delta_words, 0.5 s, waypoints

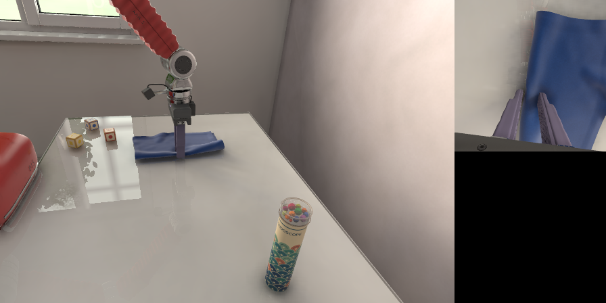R -118 438 724, 0 100 1, -30 -1 95, 27. Camera 455, 4 51 86, 100 -7 0

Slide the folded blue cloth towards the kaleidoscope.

R left 3 down 3 away 9 tipaway 0 close 21
